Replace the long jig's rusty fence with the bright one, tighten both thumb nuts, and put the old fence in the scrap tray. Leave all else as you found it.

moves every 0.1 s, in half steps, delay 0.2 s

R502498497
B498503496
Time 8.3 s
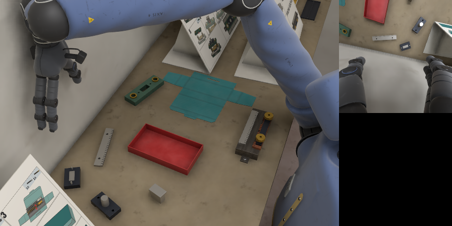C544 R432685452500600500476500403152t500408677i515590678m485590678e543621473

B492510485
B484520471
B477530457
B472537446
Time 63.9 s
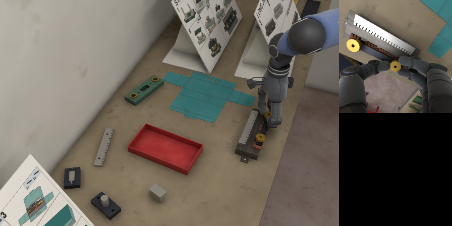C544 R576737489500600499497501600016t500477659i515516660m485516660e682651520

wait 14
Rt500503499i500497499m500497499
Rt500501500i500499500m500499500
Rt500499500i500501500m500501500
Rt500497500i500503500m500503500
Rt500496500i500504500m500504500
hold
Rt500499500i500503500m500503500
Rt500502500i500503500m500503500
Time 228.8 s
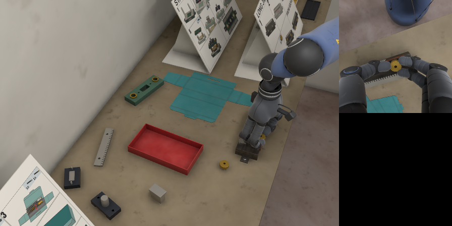C544 R567737465500600500431500428015t500478658i515516659m485515659e668639511

R502498497502458501500
R500498496500454500500e505498496
R500498496500452500500
R502496497502448501500
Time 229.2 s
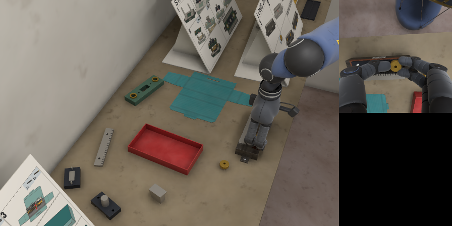C544 R567737465500600500454500411015t500478658i515516659m485515660e668638510

R502498497500444500500
R502498497500442500500e507496497
R502498497502440501500
R502498497502438501500
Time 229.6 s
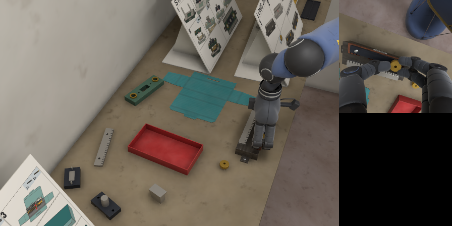C544 R567737465500600500492500400015t500478658i515516659m485515660e669637509

R502496497500436500500e507500497
R502498497500434500500
R502498497500432500500
R502498497500430500500e509496496
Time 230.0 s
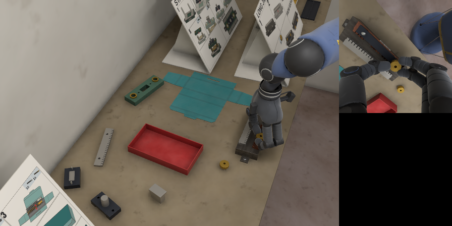C544 R567737465500600500539500408015t500478658i515516659m485515660e670636508

R502498497502430501500
R501496498502430501500
R501496498500428500500e508500498
R501498498500428500500
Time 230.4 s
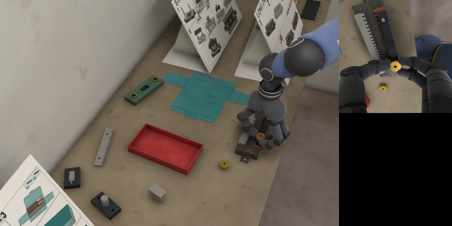C544 R567737465500600500580500440015t500477658i515515659m485514659e670635506

R501498498502430501500e507496497
R501498498500430500500
R501498498500430500500e507498497
R501498498500430500500t500511495i500492497m500493497
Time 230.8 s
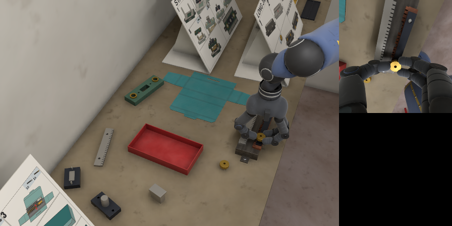C544 R567737465500600500600500490015t500478658i515515659m485515660e671634505

R499496497502432501500e508496495
R499498497499434502500
R501498498500436500500e500512514
R501498498500438500500e494522525
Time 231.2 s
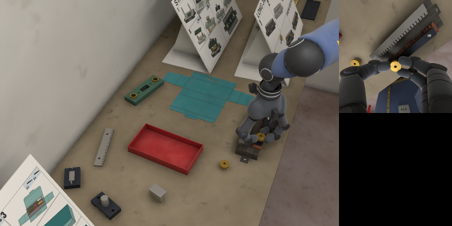C544 R567737466500600500591500542015t500478658i515516660m485515660e671632504

R499498497500440500500
R499498497500440500500
R499498497500444500500
R498498499500448500500
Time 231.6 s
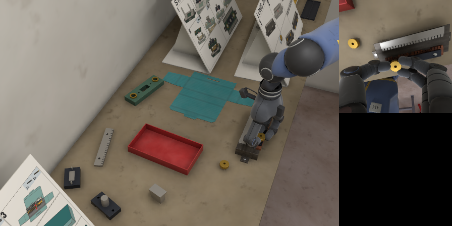C544 R567736466500600499561501579015t500478658i515516660m485515660e671635506

R498498499500450500500e505496496
R499498497500452500500
R499498497500456500500
R498498499500460500500
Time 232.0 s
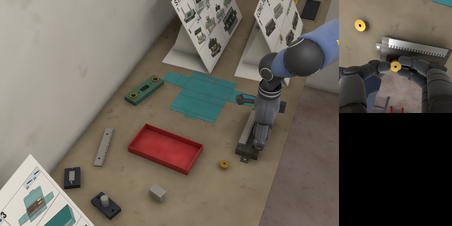C544 R567736466500600499523501597015t500478658i515516660m485515660e671634505

R499498497500464500500
R499498497500470500500e505498496
R499498497500476500500
R499498497500486500500
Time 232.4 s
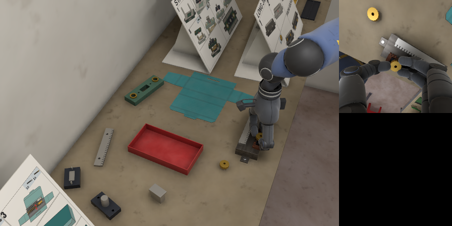C544 R567736465501600499492501600015t500478658i515516660m485515660e671634505

hold
hold
R499498497500494500500
R499496497500486500500
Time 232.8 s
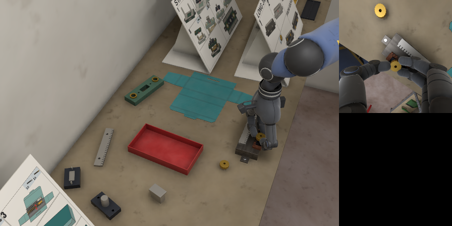C544 R567736465501600499480501598015t500478658i515516660m485515660e671633504

R499496497500482500500
R499494497500478500500
R499494497500476500500
R499494497500478500500
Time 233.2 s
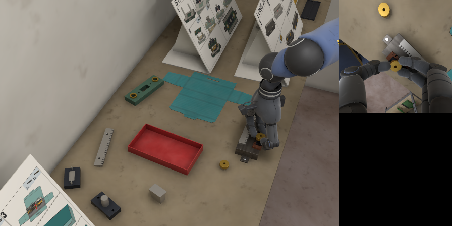C544 R567736465500600499471501596015t500478658i515516660m485515660e671633504

R499494497500480500500e503494495
R501496498500484500500
hold
R501500498500498500500
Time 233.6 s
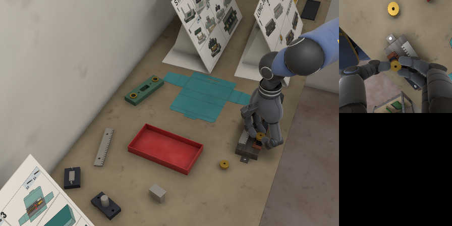C544 R567736465500600499455501589015t500478658i515516660m485515660e672632503

hold
hold
Rt500511494i500490495
hold
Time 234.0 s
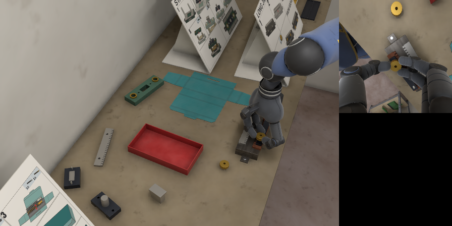C544 R567736465500600499452501588015t500478658i515516660m485515660e672632503

hold
R499490497t500509495i500491495
R499486497t500509496i500492496m500494497
R499482497503504499500t500508496
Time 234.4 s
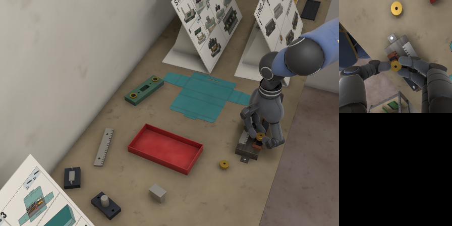C544 R567736465500600499452501588014t500478658i515516660m485515660e672632503

R501482498503510499500
R500480496500516500500i500493496
R499478497500520500500t500507496m500494497
R496476495500524500500
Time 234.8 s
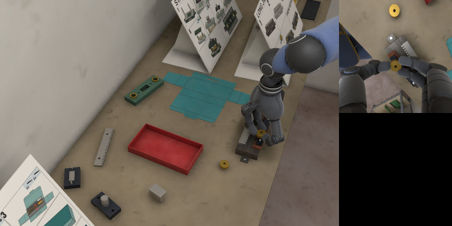C544 R567732465501600500456500590015t500478658i515516660m485515660e672631502

R495478490500524500500t500507497i500493497
R490484486500526500500m500495498
R485490483500528500500e485494493
R482496479500528500500
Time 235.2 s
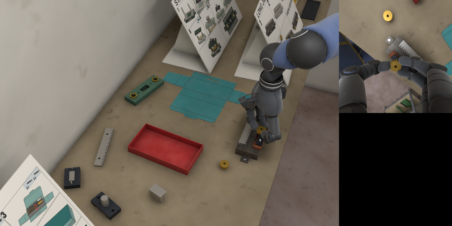C544 R566728464500600499473501596015t500478658i515516660m485515660e673630501

R479496477500528500500
R478496479500530500500
R481496478500532500500
R481500478500534500500
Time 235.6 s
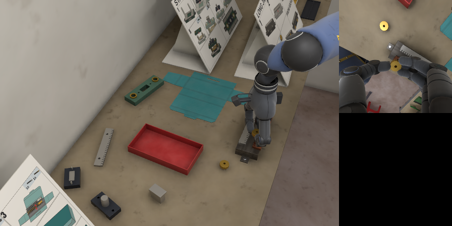C544 R562727460501600499496501600015t500478658i515516660m485515661e668628499

R479500477500534500500
R477498476500534500500e476498497
R477498473499534502500
R477498473499534502500
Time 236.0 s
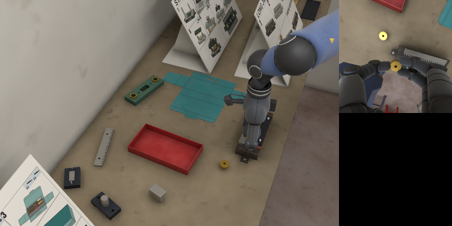C544 R557727456501600499522500598015t500478658i515516660m485515661e661628499

R476498475500536500500
R476498475500538500500
R477498473500536500500
R477498476500536500500e473498494
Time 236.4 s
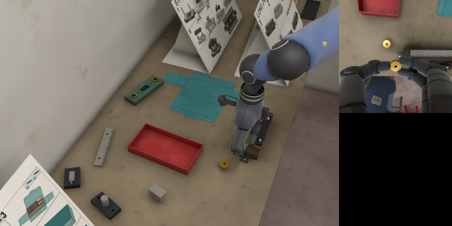C544 R552728451500600499548501588015t500478658i515516660m485515661e654628498

R476498475500536500500
R477498473500536500500
R477498473499536502500
R477496473501536503500
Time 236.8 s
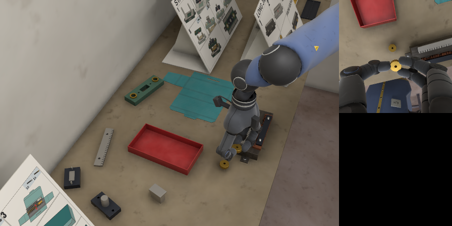C544 R546728446500600499570500571015t500478658i515516660m485515661e647627496

R478496474502536501500
R478498474500536500500
R477502476500536500500e470502495
R478506479500534500500e473504494
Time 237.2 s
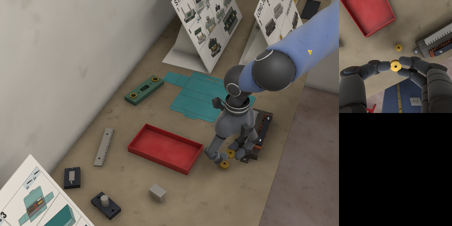C544 R541727441500600500588501548015t500478658i515516660m485515661e640627495

R480508480500534500500e471508501
R483514482500532500500e471512508
R487520487499532502500e474516512
R492524490499532502500
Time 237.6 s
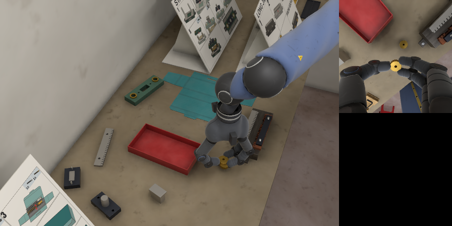C544 R536729436500600500597500523015t500478658i515516660m485515661e633628494

R495524492500530500500
R497522493500528500500
R499522494500526500500
R501522498500526500500
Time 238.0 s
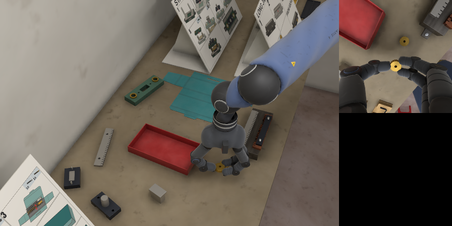C544 R535735435500600499600500499015t500478658i515516660m485515661e627631496

R503520499500526500500
R501518498500522500500
R501518498500520500500m500494497e493510507
R502516497500520500500
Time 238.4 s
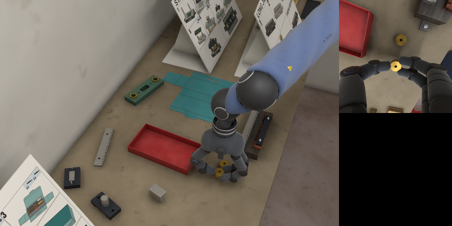C544 R535740435499600499598500479015t500478658i515516660m485515661e624635499

R502512497500518500500
R499512497500516500500
R497510498500514500500
R498504499
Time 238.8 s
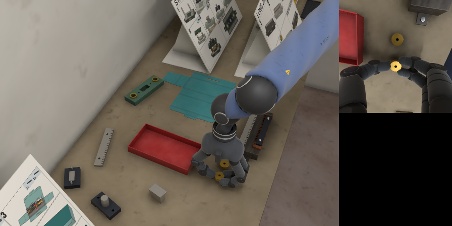C544 R535744435499600499594500465015t500478658i515516660m485515661e623637501

R501500498
hold
hold
R499498497
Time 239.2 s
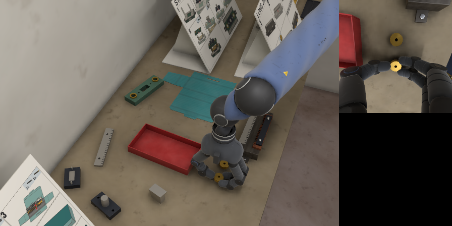C544 R535745435499600499592500461015t500478658i515516660m485515661e622638502

hold
hold
R498498499
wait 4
R501500498
R501502498
R499502497
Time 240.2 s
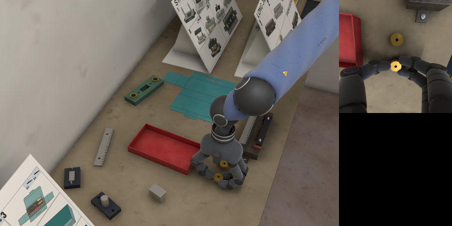C544 R534745435499600499592500461015t500478658i515516660m485515661e621638502

R499502497503502499500
R499502497
R499504497
R501504498
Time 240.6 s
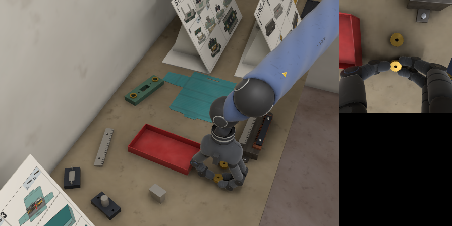C544 R534746435500600500592500461015t500478658i515516660m485515661e621638502

R501502498
R502502497
R500502496
R499498497
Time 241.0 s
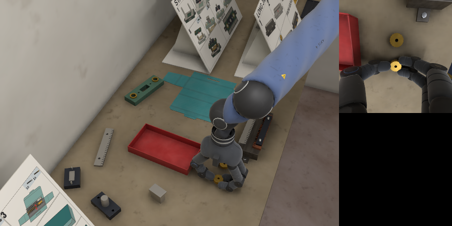C544 R535748435500600500592500460015t500478658i515516660m485515660e620638502

hold
hold
hold
hold
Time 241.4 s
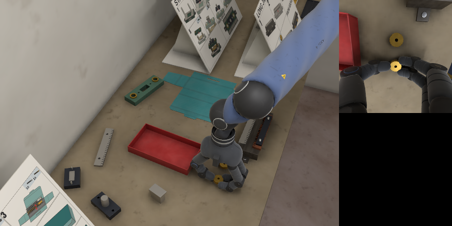C544 R535748435500600500592500460015t500478658i515516660m485515660e620639502

hold
Rt500505498i500494497m500495497
Rt500502499i500498499m500498499
Rt500499500i500501500m500501500
Rt500498500i500502500m500502500
Rt500497500i500503500m500503500
Rt500496500i500504500m500504500
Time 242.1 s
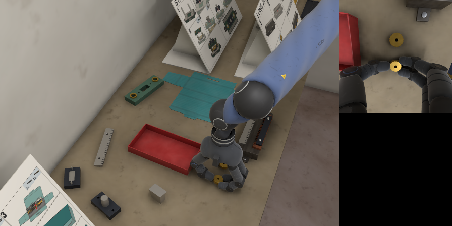C544 R535748435500600500592500460018t500476658i515517660m485516660e620639502

Rt500492500i500511500m500512500
Rt500496500i500509500
Rt500499500i500506500m500507500
hold
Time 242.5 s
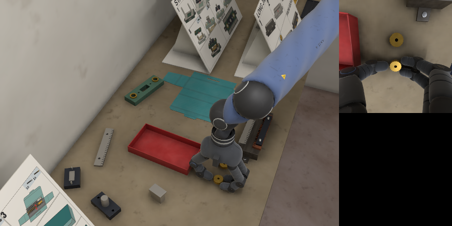C544 R535748435500600500592500460031t500470658i515524660m485523660e620639502

hold
hold
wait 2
R501484498
R501468498
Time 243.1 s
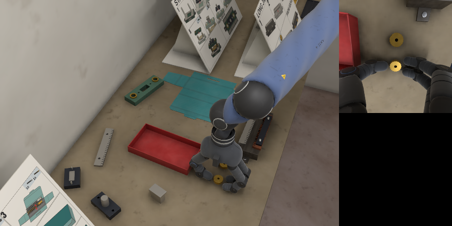C544 R535748435500600500592500460034t500471658i515527660m485528660e620639502

R501456498
R501452498
R503446502
R509444508e537474483
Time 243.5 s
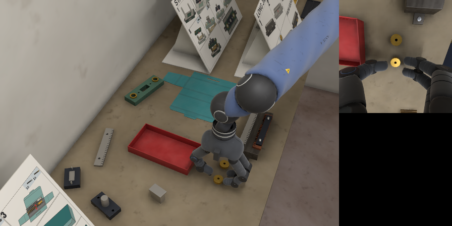C544 R535741435500600500592501460034t500471658i515527660m485528660e622636501

R523452524e563462479
R535464541e577468487
R543480551e572492510
R547494553e564508526
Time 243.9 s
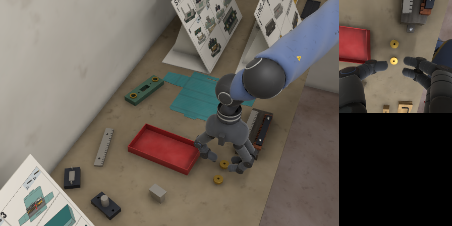C544 R538730439500600500592501460034t500471658i515527660m485528660e632630497

R550498556e563512528
R551496554e564514526
R551496554501498498500e563514524
R549496553e561514523
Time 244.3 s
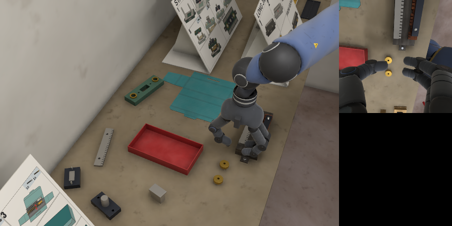C544 R549729452499600500592501460034t500471658i515527660m485528660e648630501

R548498552e560516522
R547500553e559518519
R544498550e557516515
R541498543e557504501
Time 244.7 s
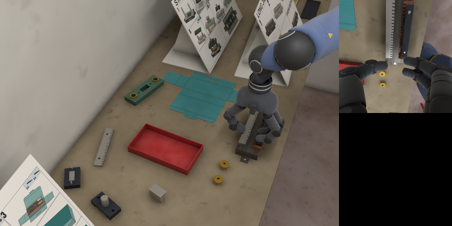C544 R560729464499600499592500461034t500471658i515527660m485528660e662634506

R536506537e552494488
R528516530e540500497
R519524522e521512511
R512524515e509516515
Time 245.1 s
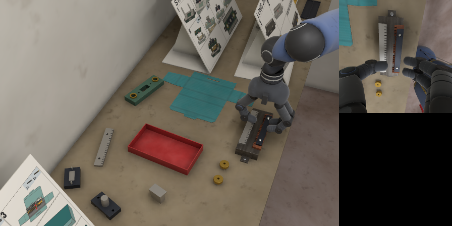C544 R569730474500600500592500461034t500471658i515527660m485528660e675635506

R506514506e505512510
Re504504505
hold
hold
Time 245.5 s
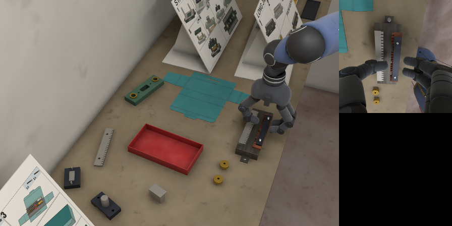C544 R572734477500600500592500461034t500471658i515527660m485528660e678637508

R500502496t500505500i500496500m500496500
R502506497t500502499i500498499m500499499
R502508497t500504499i500497499m500497499
R502510497t500499500i500499500m500499500
